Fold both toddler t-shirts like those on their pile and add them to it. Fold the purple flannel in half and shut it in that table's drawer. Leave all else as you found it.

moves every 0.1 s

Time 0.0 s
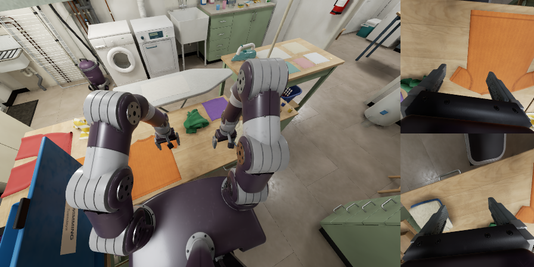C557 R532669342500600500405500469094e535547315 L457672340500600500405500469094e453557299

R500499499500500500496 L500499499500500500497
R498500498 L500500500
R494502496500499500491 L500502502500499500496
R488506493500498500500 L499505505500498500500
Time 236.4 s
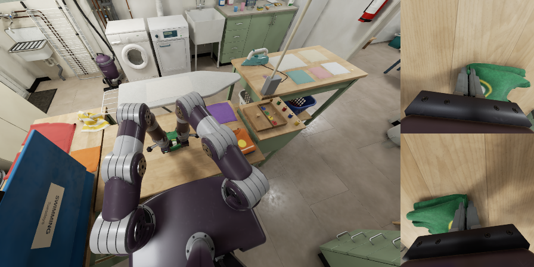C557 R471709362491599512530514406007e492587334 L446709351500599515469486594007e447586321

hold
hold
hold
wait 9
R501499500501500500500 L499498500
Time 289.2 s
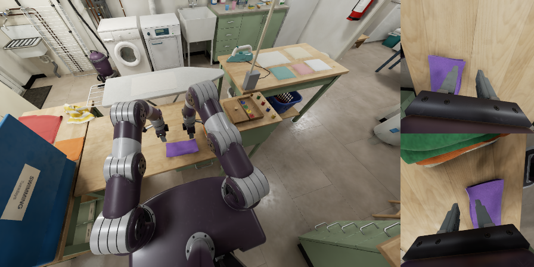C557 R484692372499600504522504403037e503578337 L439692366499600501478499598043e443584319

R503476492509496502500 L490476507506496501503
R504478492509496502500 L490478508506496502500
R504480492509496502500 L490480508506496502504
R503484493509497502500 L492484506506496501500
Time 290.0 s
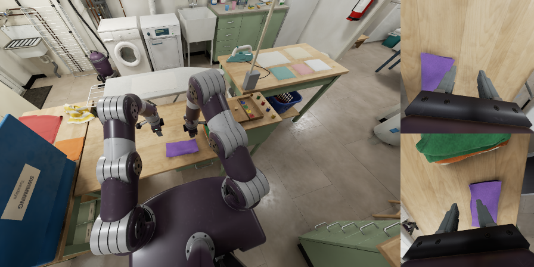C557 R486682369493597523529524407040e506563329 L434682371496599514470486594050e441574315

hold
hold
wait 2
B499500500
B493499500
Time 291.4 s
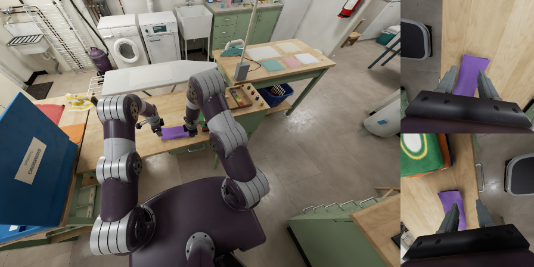C557 R486682369493597523529524407040e505563329 L434682371496599513470486594050e441574316

B456495499
B468497500
B483499500
hold
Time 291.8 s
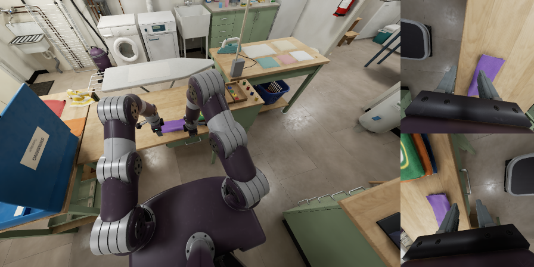C557 R485681370493597524529525408040e504563331 L433681372495599514470485594050e440575317

hold
hold
hold
hold
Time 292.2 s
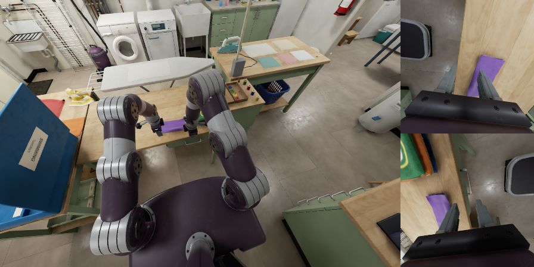C557 R486682368493597523529524407040e506563328 L434682370496599513470486594050e442574314

hold
hold
L500500500
hold
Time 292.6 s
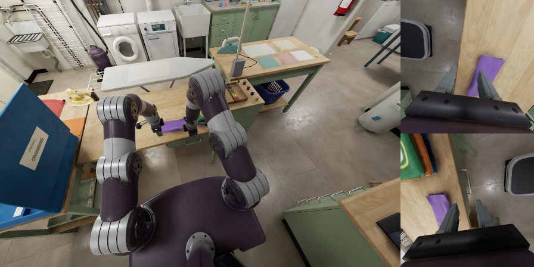C557 R486682369493597523529524407040e506563329 L434682371496599513470486594050e442574315

hold
hold
hold
hold
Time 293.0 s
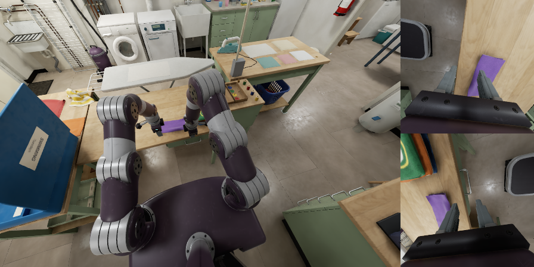C557 R486682369493597523529524407040e505563329 L434682371496599513470486594050e442574315

hold
R501502499503500500503e503505495 Le500500501
R502505497505500501497e505510489 Le501501501
R504510494506500502500
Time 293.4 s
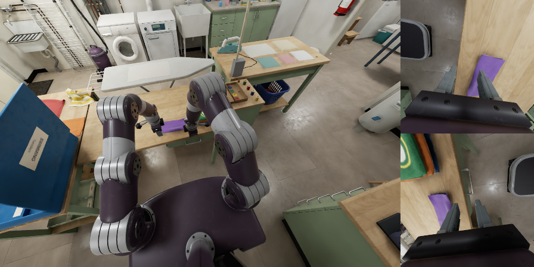C557 R486683369492596528529529409037e506565327 L434682371496599513470486594050e442574315

R506516490505500502500
R506520490505500502500
R506523491505500501500
R506525492505500501500
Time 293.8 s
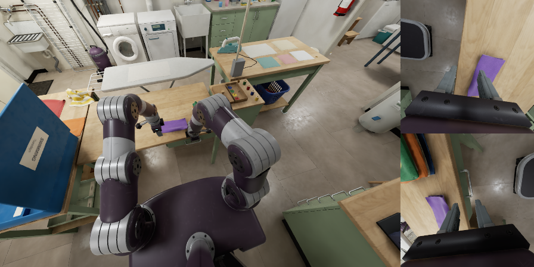C557 R488691367489593535528536411037e511576318 L434682371496599513470486594050e441574315

R506525492505500502497
R505521493505500502507
R504518495504500501500e507525486 Le499501500
R503516496504500500500e501516497
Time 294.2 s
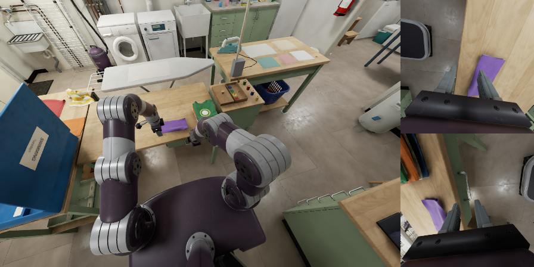C557 R489700365487591541527543414034e516588310 L434682371496599514470486594050e441574315

R502517498504500500500e497513504
R500516500505500501500e496514505 Le500502501
R499517501505500502497e497516505 Le500500501
R498521505506500503507e497523506 Le499500501
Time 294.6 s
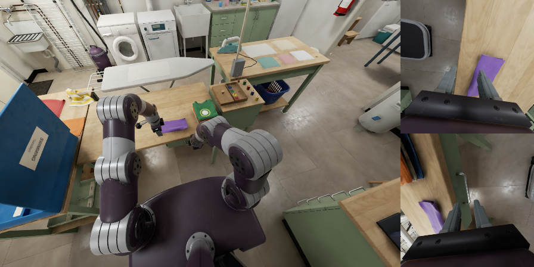C557 R489707366486588546527548417031e514594311 L434682371496599514470486594050e442574315

R498528509507499503500e497531508 Le501501501
R498532511507499503500e496535510 Le500502501
R498531513508500502500e494535513 Le501501501
R498528514508501502500e494533513 Le500502501
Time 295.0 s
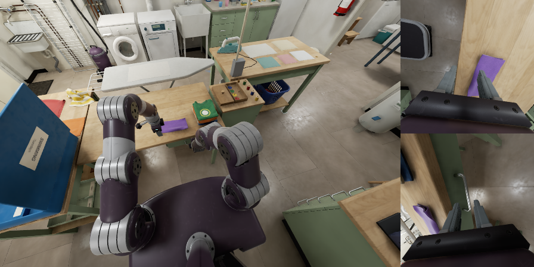C557 R488720371483582555525557422031e512607316 L434682371496599514470486594050e441574315

R498524512508500502497e495531512 Le499501500
R499519509508500503500e497527507 Le499501500
R500513506508500503500
R500506503506500502500
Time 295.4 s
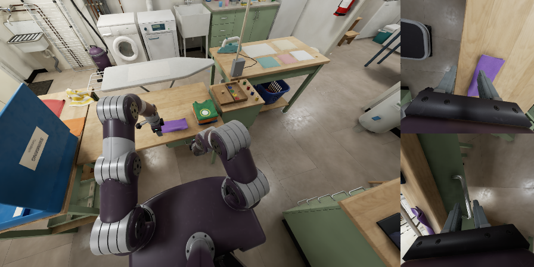C557 R487727375480575563523566428028e511618318 L434682371496599514470486594050e442574315

hold
hold
hold
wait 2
R500501501
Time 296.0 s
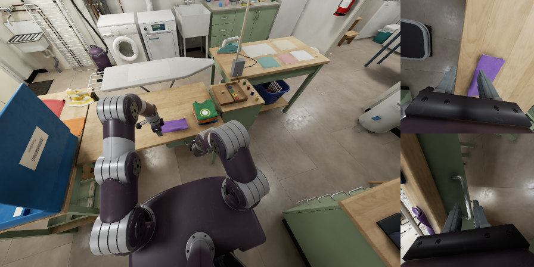C557 R487728375479574564522567429028e511619318 L434682371496599513470486594050e441574315

R499503503
R499505505
R498508506
R497509508
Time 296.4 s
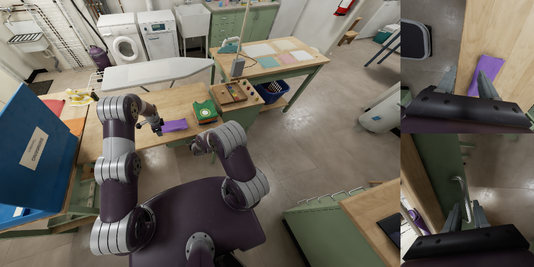C557 R486731378479574564523567429028e511622319 L434682371496599514470486594050e441574315

R497510509
R498509509
R498508508
R498505506
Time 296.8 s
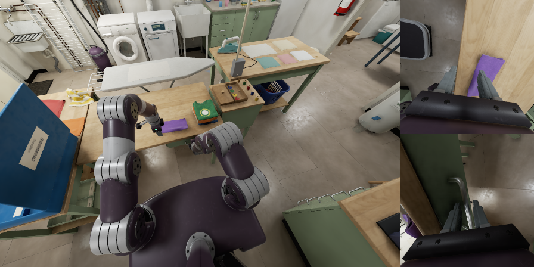C557 R485735382479574564522567429028e510628321 L434682371496599514470486594050e442574315

R499503503
R499501501
R499501501500500500490
hold
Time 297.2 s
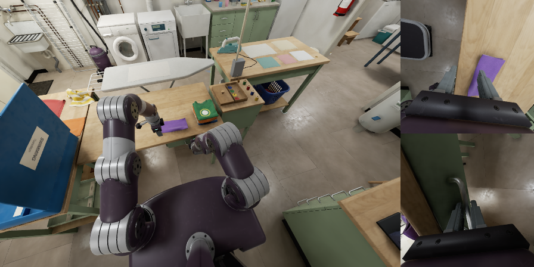C557 R485736383480574564522567429018e510629322 L434682371496599513470486594050e441574315

hold
hold
R501498499500500500491
hold
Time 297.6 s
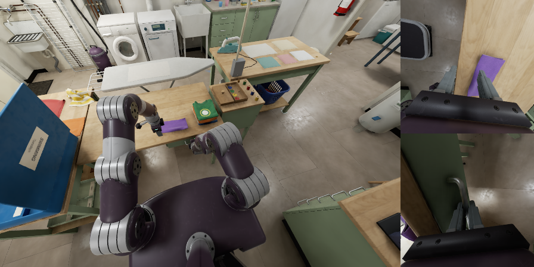C557 R485736382480574564523567429013e510629322 L434682371496599514470486594050e442574315

hold
hold
hold
R500500501500500500495
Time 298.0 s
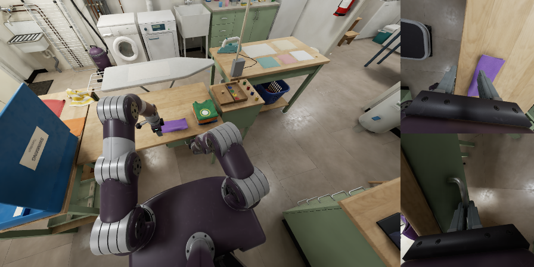C557 R485736383480574564523567429009e510629322 L434682371496599513470486594050e441574315

R500500501500500500495
R500500501500500500495
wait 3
R500500499
R501500497
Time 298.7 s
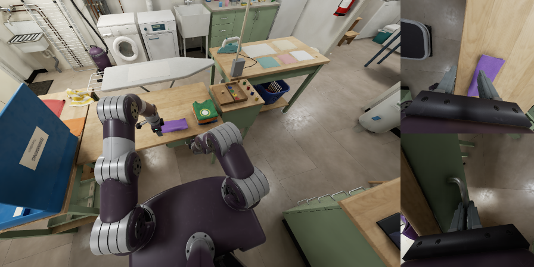C557 R485736382479574563523567429010e510629322 L434682371496599513470486594050e441574315

R502500493
R503500490
R504500487
R504500489
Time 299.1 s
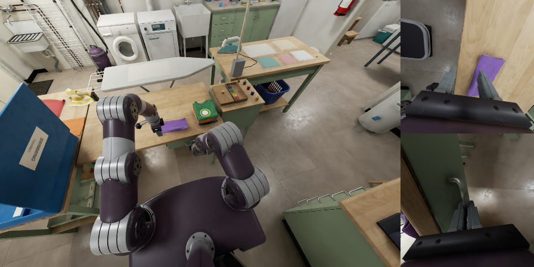C557 R486736378479574564523567429010e511628320 L434682371496599513470486594050e442574315

R503500491
R502500494
hold
R501500497
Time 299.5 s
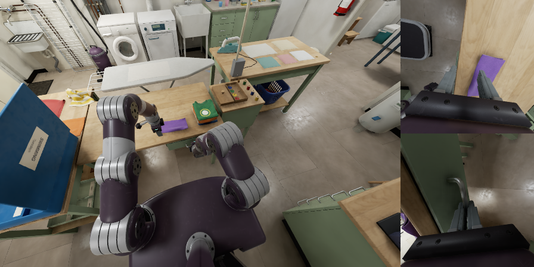C557 R486736377479574564523567429010e511627319 L434682371496599513470486594050e441574315

hold
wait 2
R501500497
R502500494
R503500489
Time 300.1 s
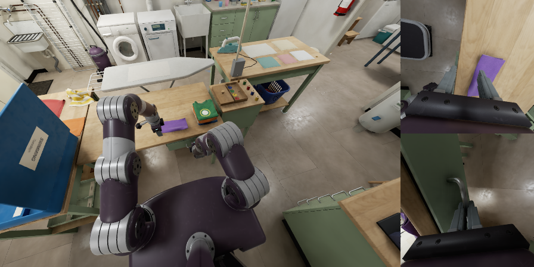C557 R487736375479574564523567429010e511627319 L434682371496599513470486594050e442574315

R505500486
R506500482
R506500479
R507499476
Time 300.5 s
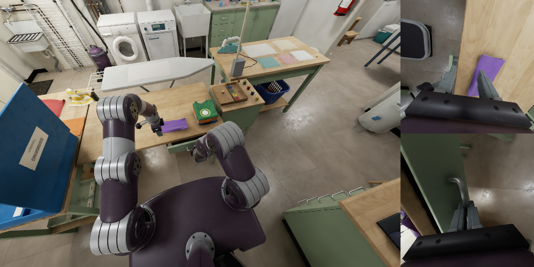C557 R489736368479574564523567429010e511626316 L434682371496599513470486594050e442574315

R507499475
R507499476e495497497
R507499474e492497500 Le500500501
R508500475e492498500 Le500501500
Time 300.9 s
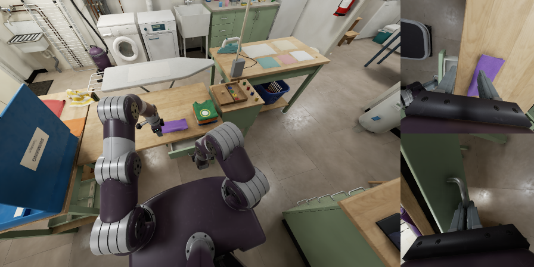C557 R493736357479574564523567429010e509625314 L434683371496599513470486594050e442574315

R508500475
R507500477
R507500479e495501495
R506500482e494501498
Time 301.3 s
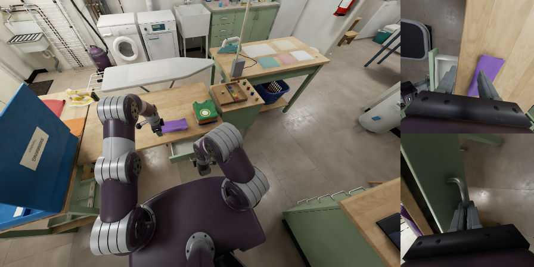C557 R495736349479574564523567429009e507624312 L434682371496599513470486594050e441575315

R506500484e495501498 Le500501501
R504500488e497501498
R503500492
R502500496
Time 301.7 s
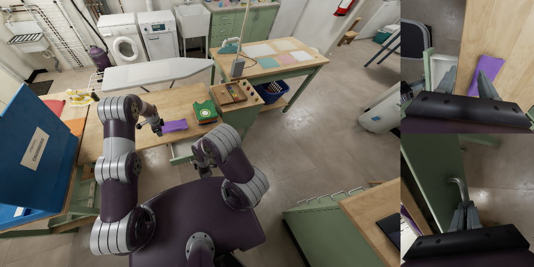C557 R497736345479574564523567429009e506625311 L434683371496599513470486594050e442575315

hold
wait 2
R502500497
R502500494
R504500491
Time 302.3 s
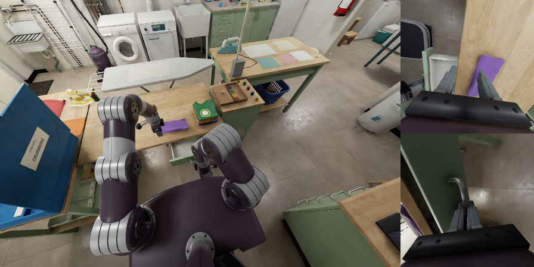C557 R497736344479574564523567429009e506625310 L434683371496599513470486594050e442575315

R504500489
R505500487
R505500486e501501489
R505500486e502501488 Le500501500
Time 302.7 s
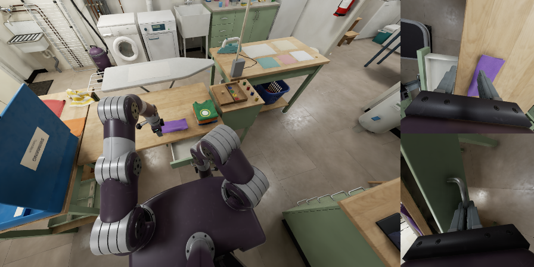C557 R499736339479574564523567429009e505625307 L434683371496599513470486594050e442575315

R504500487e500500490
R503500490e499500494
R501500494499501500500
hold
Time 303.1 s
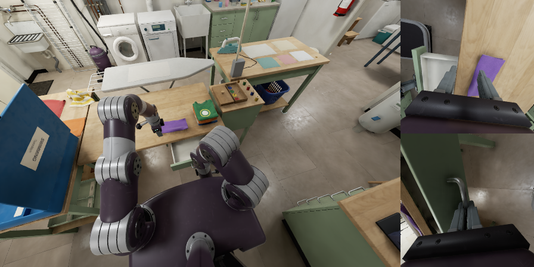C557 R500736336480574564523567429010e505625304 L434683371496599513470486594050e441575316

R500500498
hold
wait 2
R500500499500500500515
R500500499500500500504
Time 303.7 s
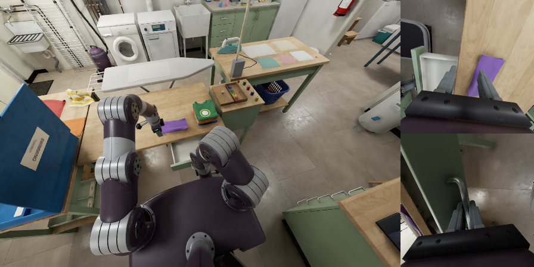C557 R500737335480575563523566429025e505625304 L434683371496599513470486594050e441575316

hold
hold
R500499500500500500514
hold
